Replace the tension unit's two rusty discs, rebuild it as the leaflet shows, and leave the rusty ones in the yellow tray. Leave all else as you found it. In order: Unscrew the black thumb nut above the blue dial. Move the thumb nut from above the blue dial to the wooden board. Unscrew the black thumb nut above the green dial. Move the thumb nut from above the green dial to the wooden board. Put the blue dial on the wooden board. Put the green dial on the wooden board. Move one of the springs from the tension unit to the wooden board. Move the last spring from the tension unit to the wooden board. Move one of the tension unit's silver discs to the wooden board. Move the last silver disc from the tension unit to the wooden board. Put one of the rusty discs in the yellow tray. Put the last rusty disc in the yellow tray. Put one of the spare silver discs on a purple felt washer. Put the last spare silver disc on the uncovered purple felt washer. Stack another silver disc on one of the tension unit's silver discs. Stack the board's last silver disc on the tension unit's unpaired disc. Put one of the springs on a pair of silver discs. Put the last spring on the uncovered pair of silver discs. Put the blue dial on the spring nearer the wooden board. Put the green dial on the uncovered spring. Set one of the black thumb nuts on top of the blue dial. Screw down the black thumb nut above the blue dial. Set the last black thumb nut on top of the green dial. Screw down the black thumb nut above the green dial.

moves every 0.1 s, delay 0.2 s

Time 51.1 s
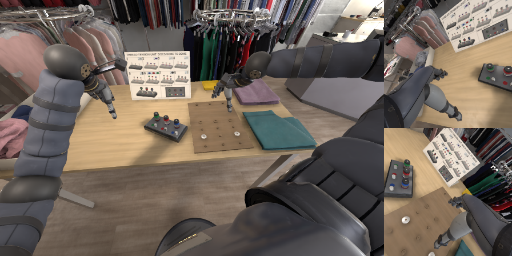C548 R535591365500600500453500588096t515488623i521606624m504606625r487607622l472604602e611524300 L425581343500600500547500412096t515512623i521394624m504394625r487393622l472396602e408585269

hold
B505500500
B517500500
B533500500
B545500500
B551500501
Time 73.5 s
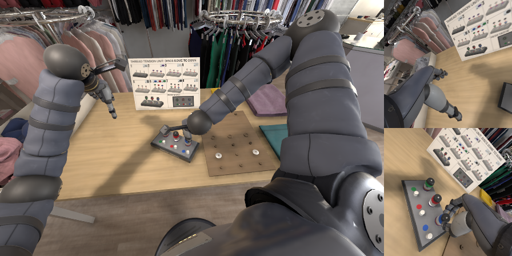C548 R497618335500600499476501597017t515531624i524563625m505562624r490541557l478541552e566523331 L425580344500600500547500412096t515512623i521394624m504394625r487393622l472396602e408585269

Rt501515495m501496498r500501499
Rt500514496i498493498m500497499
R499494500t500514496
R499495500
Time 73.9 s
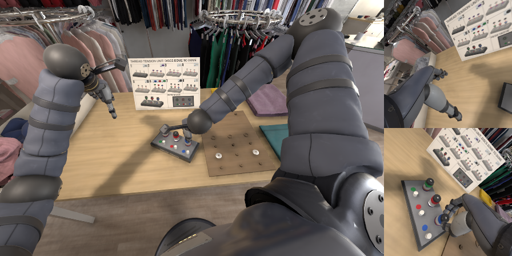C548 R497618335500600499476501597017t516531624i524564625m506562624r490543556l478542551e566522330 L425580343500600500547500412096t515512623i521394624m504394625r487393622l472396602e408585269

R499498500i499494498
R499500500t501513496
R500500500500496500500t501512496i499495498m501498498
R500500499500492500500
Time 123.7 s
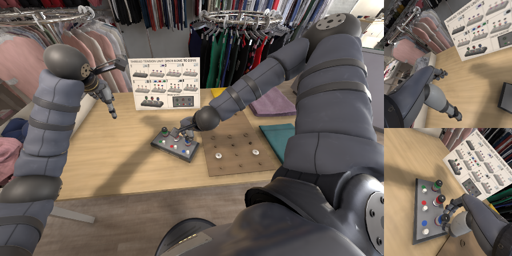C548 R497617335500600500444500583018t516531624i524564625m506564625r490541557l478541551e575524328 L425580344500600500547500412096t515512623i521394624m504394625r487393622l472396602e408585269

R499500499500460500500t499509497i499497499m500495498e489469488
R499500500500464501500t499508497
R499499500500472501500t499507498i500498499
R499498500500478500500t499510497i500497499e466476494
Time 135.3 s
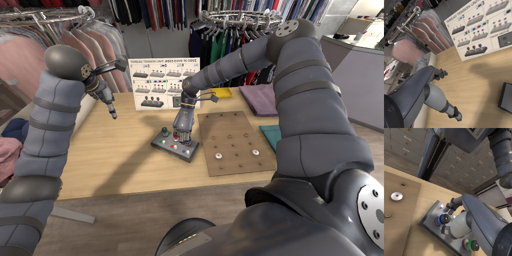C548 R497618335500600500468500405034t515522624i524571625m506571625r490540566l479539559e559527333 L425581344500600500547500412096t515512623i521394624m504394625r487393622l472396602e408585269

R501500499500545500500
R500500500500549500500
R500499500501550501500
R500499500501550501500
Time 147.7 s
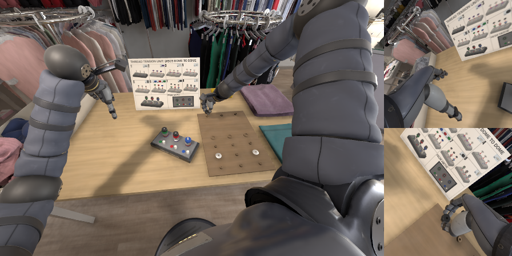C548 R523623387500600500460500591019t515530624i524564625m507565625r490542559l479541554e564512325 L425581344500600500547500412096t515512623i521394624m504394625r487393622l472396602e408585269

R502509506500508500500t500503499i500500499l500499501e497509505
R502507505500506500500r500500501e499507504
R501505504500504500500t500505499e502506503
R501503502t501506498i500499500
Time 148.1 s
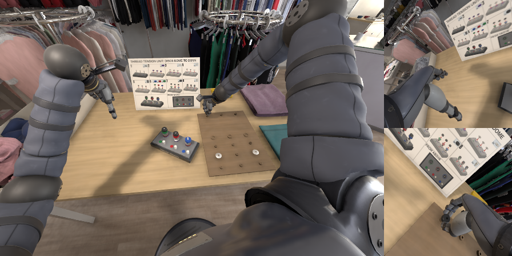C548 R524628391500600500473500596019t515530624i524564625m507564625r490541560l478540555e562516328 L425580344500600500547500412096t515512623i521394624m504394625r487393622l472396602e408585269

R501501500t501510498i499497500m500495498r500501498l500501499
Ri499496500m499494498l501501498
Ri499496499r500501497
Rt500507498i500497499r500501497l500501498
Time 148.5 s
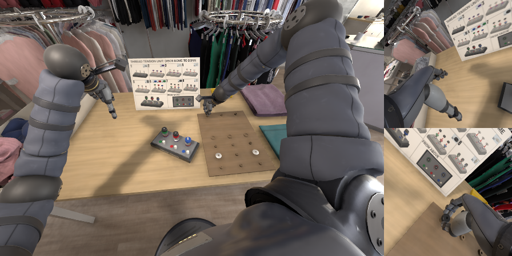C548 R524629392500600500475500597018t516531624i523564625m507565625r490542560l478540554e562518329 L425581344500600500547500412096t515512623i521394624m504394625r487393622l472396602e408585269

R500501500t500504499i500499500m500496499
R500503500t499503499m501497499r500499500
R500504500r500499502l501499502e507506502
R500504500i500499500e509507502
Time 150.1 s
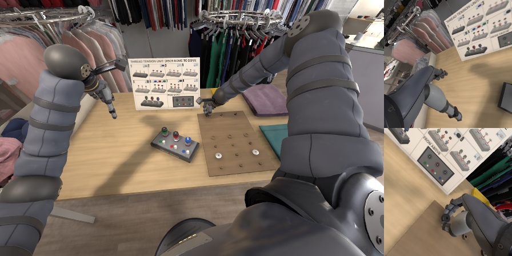C548 R525632391500600500475500597020t516530624i524564625m506565625r490541560l478540555e567523330 L425581344500600500547500412096t515512623i521394624m504394625r487393622l472396602e408585269

Rt500497500i500501500r500500501
Ri500501500r500500502l501499502
Rr500499503l501499503
Rt500494500i500506500m500505500r500499503
Rr500500502l500500502
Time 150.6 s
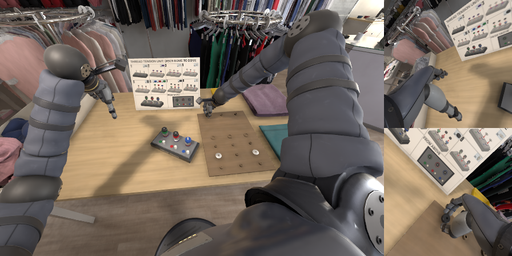C548 R525632391500600500475500597026t515527624i524567625m506569626r490541562l478540556e567523330 L425581344500600500547500412096t515512623i521394624m504394625r487393622l472396602e408585269

Rr500500502
hold
R500498500t500498500i500502500m500501499r500500501
R500493500500501500500e502496498
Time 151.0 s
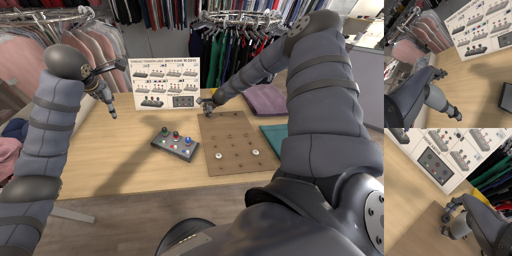C548 R525632391500600500475500597037t515521624i524573625m506573626r490540565l479539559e567523330 L425581344500600500547500412096t515512623i521394624m504394625r487393622l472396602e408585269

R500488500t500498500m500502500e504493496
R501484500i500501500e504491494
R501480499t500498500i500502500m500502500e506489492
R501475497m500501500e511487490
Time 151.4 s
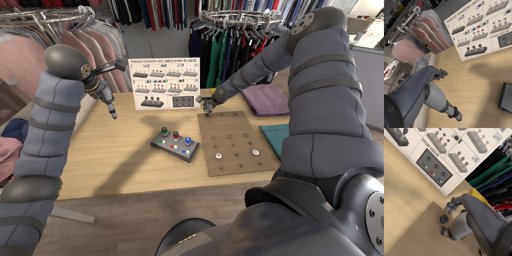C548 R525629392500600500476500597040t515519624i524575625m506574625r490540566l479539559e568521329 L425581344500600500547500412096t515512623i521394624m504394625r487393622l472396602e408585269

R502473496e515487488
R503475495e516490488
R502481495e512493491
R501490498
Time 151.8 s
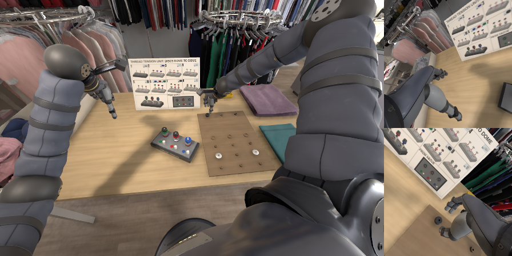C548 R525619391500600500476500597043t515518624i524576625m506576625r490540566l479539559e573516325 L425581344500600500547500412096t515512623i521394624m504394625r487393622l472396602e408585269

hold
hold
hold
hold
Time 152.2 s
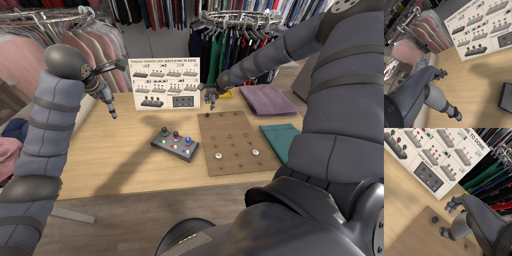C548 R526614390500600500476500597044t515518624i524576625m506576625r490540566l479539559e576514323 L425581344500600500547500412096t515512623i521394624m504394625r487393622l472396602e408585269

R503498500
R509496502501501499500
R516493503502503499500e514501494
R523491502502505499500e521502491
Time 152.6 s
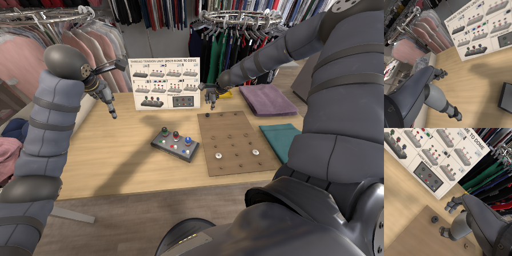C548 R527613390500600500476500597044t515518624i524576625m506576625r490540566l479539559e576514322 L425581344500600500547500412096t515512623i521394624m504394625r487393622l472396602e408585269

R529489502502506499500e525502488
R533488501502506499500e528503486
R536488499502506499500e532506483
R538491496501507499500e534510481
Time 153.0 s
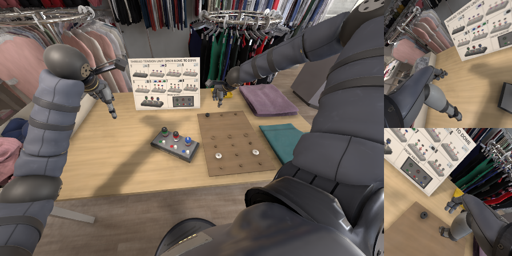C548 R538609391502600503483497599044t515518624i524576625m506576625r490540566l479539559e584514318 L425581344500600500547500412096t515512623i521394624m504394625r487393622l472396602e408585269

R537494493500508499500e535515480
R533498490499507500500e535521480
R528502487498506501500e535527480
R522506484497505501500e532532482
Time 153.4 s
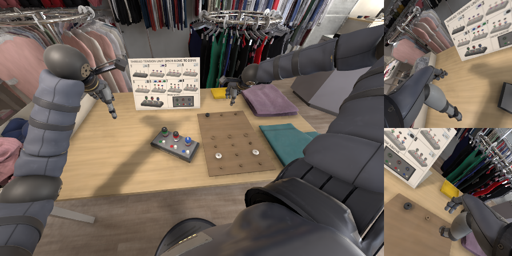C548 R554605389503600504494496600044t515518624i524576625m506576625r490540566l479539559e600519310 L425580344500600500547500412096t515512623i521394624m504394625r487393622l472396602e408585269

R513510482496503502500e528538484
R502513481495500503500e523543488
R491513481495498503500e517547492
R480513481495495503500e510550498
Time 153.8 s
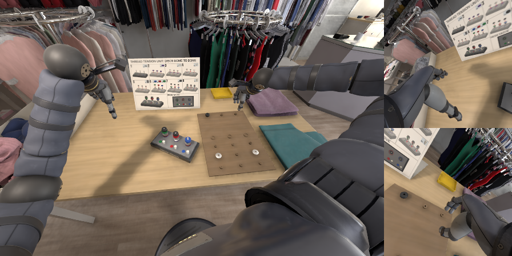C548 R562609382499600499500501600044t515518624i524576625m506576625r490540566l479539559e614533302 L425580344500600500547500412096t515512623i521394624m504394625r487393622l472396602e408585269

R471512481494493504500e503553502
R462507482495490504500e496553507
R456503483497488503500e489550512
R450496485499486503500e482543517
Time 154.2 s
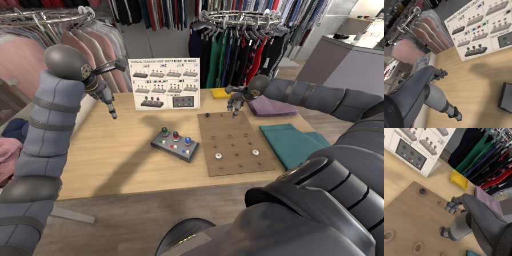C548 R552614373494599491492509599044t515518624i524576625m506576625r490540566l479539559e619554300 L425580344500600500547500412096t515512623i521394624m504394625r487393622l472396602e408585269

R448493483499485502500e477539520
R448487483500484501500e473532522
R450484483502484501500e470526523
R454482483503484500500e469520523
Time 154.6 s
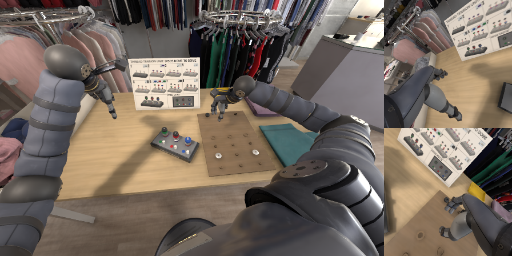C548 R530612365493599488470510595044t515518624i524576625m506576625r490540566l479539559e612575307 L425581344500600500547500412096t515512623i521394624m504394625r487393622l472396602e408585269

R458480483504484499500e469514522
R462479484505486499500
R467480485505488499500
R473482486504489499500
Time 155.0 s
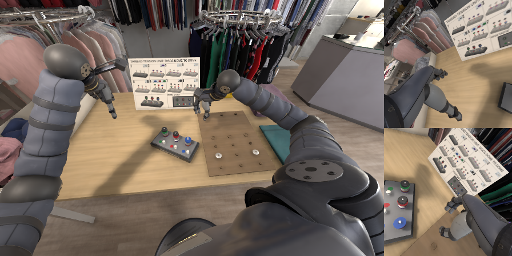C548 R510603358497600492448505585044t515518624i524576625m506576625r490540566l479539559e598584317 L425580344500600500547500412096t515512623i521394624m504394625r487393622l472396602e408585269

R479485488504491499500
R484488491503493499500
R489491494502495499500
R494495496501497500500
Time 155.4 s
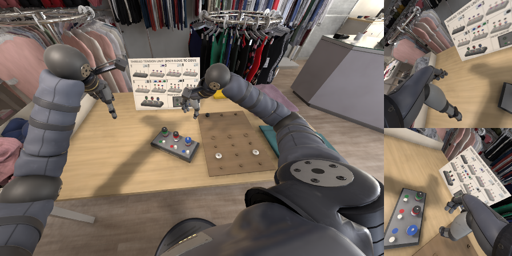C548 R499596353499600498435501576044t515518624i524576625m506576625r490540566l479539559e587585324 L425581344500600500547500412096t515512623i521394624m504394625r487393622l472396602e408585269

R498498498501499500500
hold
hold
hold
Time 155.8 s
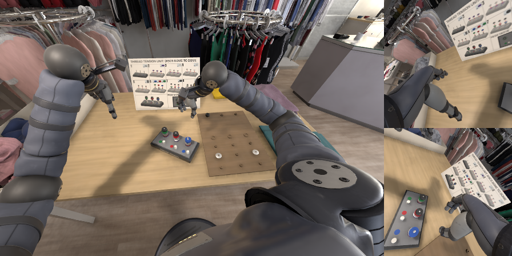C548 R497594351500600500432500574044t515518624i524576625m506576625r490540566l479539559e583585326 L425581344500600500547500412096t515512623i521394624m504394625r487393622l472396602e408585269

R499501500500501500500
R497501499500502500500
R493502499500504500500
R489503499500506500500
R485505498500508500500
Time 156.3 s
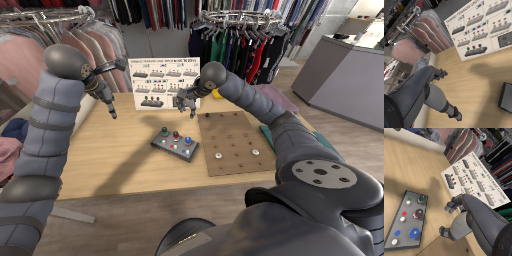C548 R496595351500600500434500575044t515518624i524576625m506576625r490540566l479539559e583585327 L425581344500600500547500412096t515512623i521394624m504394625r487393622l472396602e408585269

R482507498500509500500
R478509498500511500500
R475510498500513500500
R473511498500514500500
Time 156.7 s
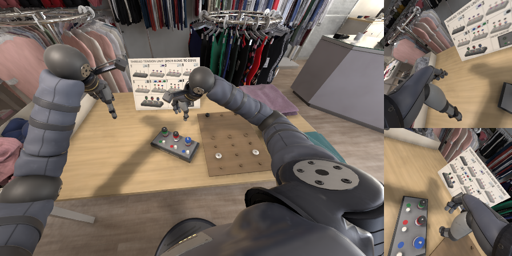C548 R489597351500600500444500583044t515518624i524576625m506576625r490540566l479539559e575588329 L425581344500600500547500412096t515512623i521394624m504394625r487393622l472396602e408585269

R473512498500514500500
R477512498501513500500
R481511499501512500500
R485510500500509500500
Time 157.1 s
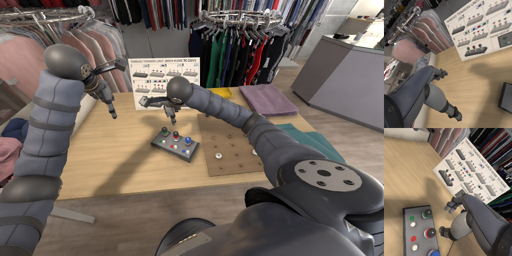C548 R477603350500600499463500593044t515518624i524576625m506576625r490540566l479539559e560591331 L425581344500600500547500412096t515512623i521394624m504394625r487393622l472396602e408585269

R489510500500507500500t500501500
R491511500i500499500m500499500
R492512500500501500500i500501500m500500501
R493514499t500505500i500498500m500498500r500500499
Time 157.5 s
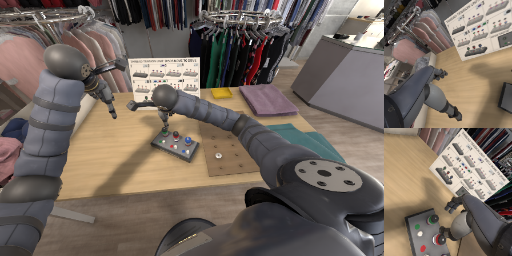C548 R471607350500600500476500597043t515518624i524576625m506576625r490540566l479539559e550594331 L425581344500600500547500412096t515512623i521394624m504394625r487393622l472396602e408585269

R495515498t500501500m500499500r500501500
R497511499t500504499m500497499r500500499
R498506499t500498500m500499500r500500501
hold
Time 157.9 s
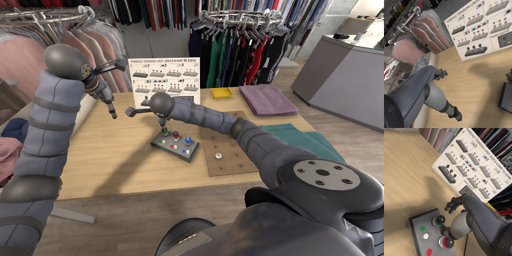C548 R468613349500600500476500597039t515521624i524575625m506575625r490540566l479539559e549597329 L425581344500600500547500412096t515512623i521394624m504394625r487393622l472396602e408585269

Rm500501500
R500500500
hold
Ri500501500
R500502500t500505500i500499500m500498500r500500499
R500505499t500503500i500498500
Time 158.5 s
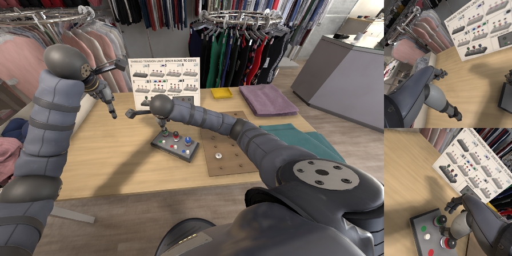C548 R468614349500600500476500597040t515519624i524574625m506574625r490540566l479539559e549597329 L425581344500600500547500412096t515512623i521394624m504394625r487393622l472396602e408585269

R500507499t500503500i500499500
R501507500t500508499i499496500m500496499r500500498l500500498
R501507500t500501500i500500501m500499500r500500501l500499500
R500506500t500505499i500497500m500497500r500500499l501500500
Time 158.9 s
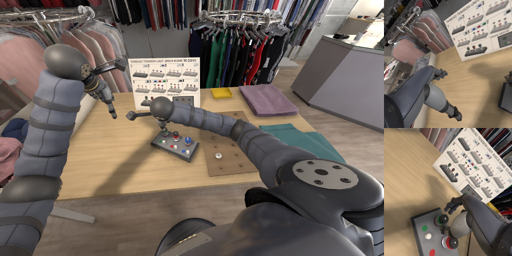C548 R468617349500600500476500597035t515523624i524573625m506572625r490540566l479539559e549598328 L425581344500600500547500412096t515512623i521394624m504394625r487393622l472396602e408585269

Rt500496501i500499500m500500501r500500501l500500501
Ri500499500
Rm500501500
hold
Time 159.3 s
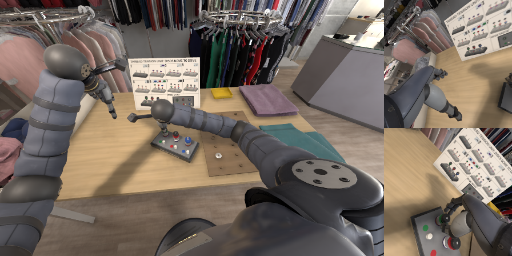C548 R468619349500600500476500597030t515525624i523571625m506570625r490540565l479539559e550599327 L425581344500600500547500412096t515512623i521394624m504394625r487393622l472396602e408585269

Rt500504500i500496500m500497500
Rt500506499i500498500m500498500
Rt500503500i500497500m500497500
Rt500505499i500497499
Rt501509498i500495499m500496499r500500497l501500498
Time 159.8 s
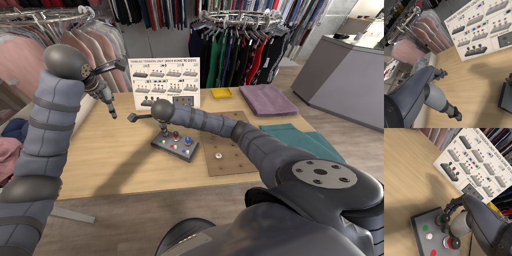C548 R468619349500600500476500597027t515526625i524568626m506568625r490540566l478539559e550599328 L425581344500600500547500412096t515512623i521394624m504394625r487393622l472396602e408585269

Rt501515496i499493498m500494498
Rt501515496i499493499m500493498r500500497l501501497
Rt500510497i499495499m500495499r500500497
Rt500511497i500495499l500500498
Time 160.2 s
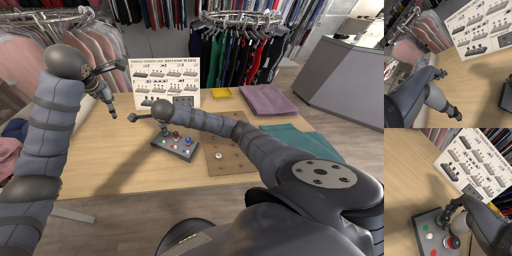C548 R468619349500600500476500597016t516533623i523564625m506565624r490540564l479539558e550599328 L425580344500600500547500412096t515512623i521394624m504394625r487393622l472396602e408585269

R500499501t500512496i500494498m499495498r500500497l500500498
R500499501500499500500l500500498
R500499501500493500500t500511497i499495499r500501497l500501498
R500498501500486500500t500510497i499496499m500496499l500501498
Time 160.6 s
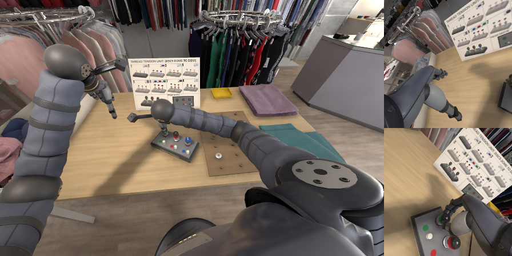C548 R468618349500600500476500597015t516533623i524563625m506564625r490540560l479540555e550599328 L425581344500600500547500412096t515512623i521394624m504394625r487393622l472396602e408585269

R500499500500476500500t500512497i499495499r500501498l500501498e522492503
R500499500500468501500t499511497i499496499l500501498e529490503
R501499500500462501500t498509497m500498499r499501499
R500500500500459500500t497507498i500497499
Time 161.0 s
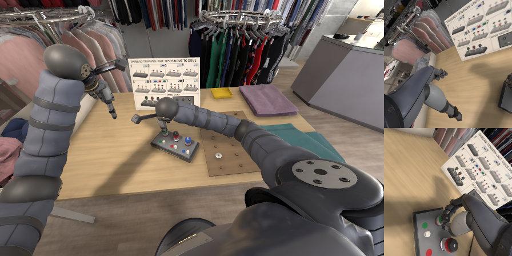C548 R468618349501600500456501590015t517533624i524563625m506563624r490541557l479541552e555598328 L425581344500600500547500412096t515512623i521394624m504394625r487393622l472396602e408585269

R500500500500458500500t497505498i500497499m501499499r500501499
R500499501500458501500i500498500m501499500r500501500
R501500502500458501500t499505499i500498500m500497500
R501500502499458501500t500507498m500497499
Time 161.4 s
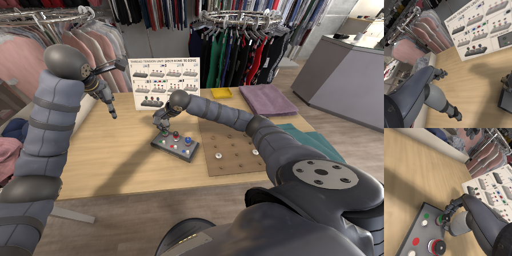C548 R468618349501600500413501549014t517534623i524562624m506564624r490542556l478542551e565593329 L425580344500600500547500412096t515512623i521394624m504394625r487393622l472396602e408585269

R500500502499458501500t499506498
R499501501500458501500t498504499m500498499
R499500500500458500500t497502500i499499500m500499500l500500501
R499500500500458500500t497502500r500500501l500499502
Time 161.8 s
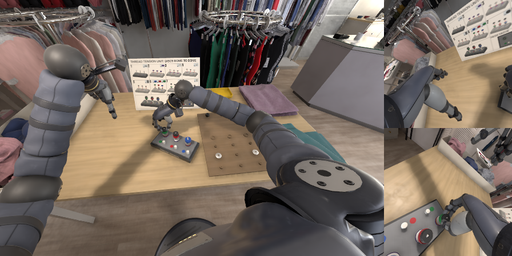C548 R468618349501600500401500488013t518535623i524562625m506563624r490543557l479542551e564590331 L425580344500600500547500412096t515512623i521394624m504394625r487393622l472396602e408585269

R499500501500458500500t497501500r500499502
R499500501500458500500t497500500i500500499m500500501r500499503l500499502
R499500500500458500500r500499503l500499502
R499501500500458500500t497499500i501500500r500499503l500499503
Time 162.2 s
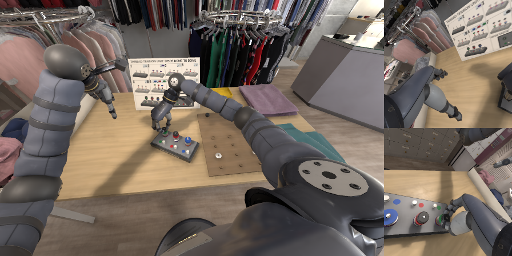C548 R468618349500600500427500432014t517534624i523562625m506563625r490542558l479541553e551587334 L425580344500600500547500412096t515512623i521394624m504394625r487393622l472396602e408585269

R499501499500458499500i500500501m500501500r500499503e463473504
R499500499500457499500t499500500l500500502e467464504
R500500499500458500500m500501500r500500502e467464502
R500500499500459499500l501500501e469467497
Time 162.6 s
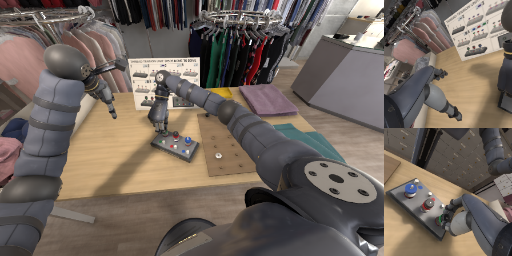C548 R468618349500600500482500402016t516531624i524563625m506562625r490541562l478540556e535579335 L425581344500600500547500412096t515512623i521394624m504394625r487393622l472396602e408585269

R500500500500461499500e471472495
R500500500500465500500r500500501l501500501e477477496
R499500500500473500500e483482496
R499500500500481500500t498502500e490487496
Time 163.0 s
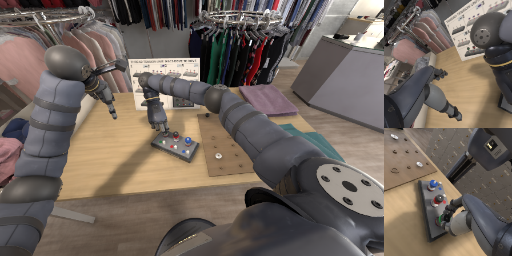C548 R468618349500600500543500410017t516531625i524563626m506563624r490541564l479540557e522565335 L425581344500600500547500412096t515512623i521394624m504394625r487393622l472396602e408585269

R500500500500490500500
hold
hold
hold
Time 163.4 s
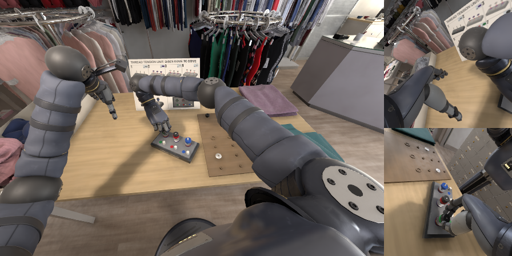C548 R468619350500600500568500427017t516531625i524563626m506563625r490541564l479540558e517560333 L425581344500600500547500412096t515512623i521394624m504394625r487393622l472396602e408586269

Rt499501499
Rt499500500
Rt500499500i500501500m500501500
Rt500498500i500503500m500502500
Rt500496500i500504500m500504500
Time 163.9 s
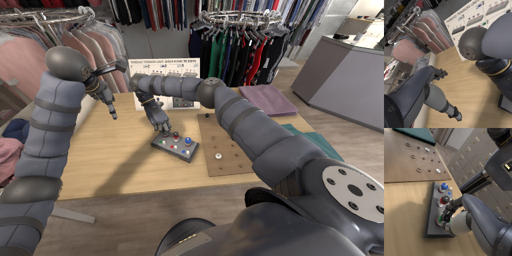C548 R468619350500600500568500427018t516531625i524563626m506563625r490541564l479540558e517560333 L425581344500600500547500412096t515512623i521394624m504394625r487393622l472396602e408586269

Rt500495500i500505500m500505500
Rt499491500i500506500m500506501r500500501l500500501
Rt499494500
Rt499497500i500502500l500499501
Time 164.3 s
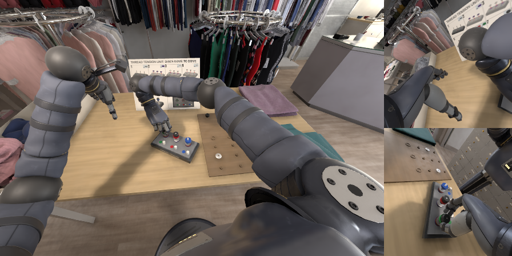C548 R468619349500600500568500427027t516526625i524568626m506568625r490541564l479540558e517560333 L425581344500600500547500412096t515512623i521394624m504394625r487393622l472396602e408586269

hold
Rr500500501
hold
R500500500500501500500
R500501500500508500500
R500501500500518500500
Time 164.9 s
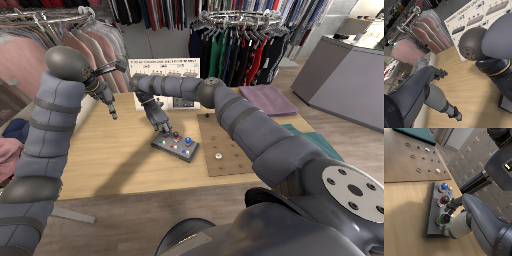C548 R468619349500600500568500427035t515522625i524572626m506571626r490541566l479539559e517560333 L425581344500600500547500412096t515512623i521394624m504394625r487393622l472396602e408586269

R500500500500530500500
R501500500500539500500e524503509
R501500500500545500500e534502511
R501499501500549501500e545503511
